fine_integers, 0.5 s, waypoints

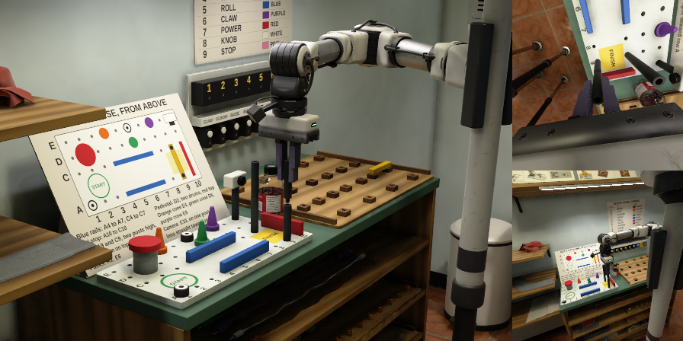R 425 353 152, 0 0 -100, 90 43 0, 15. Base. Camera -830 1109 568, 85 -46 -27, -48 -88 1
42507,35305,15200,-16717,-26567,15,1505,0,0,0

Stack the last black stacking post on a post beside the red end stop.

42476,35275,13898,-16717,-26573,12,5,-1,-2,0
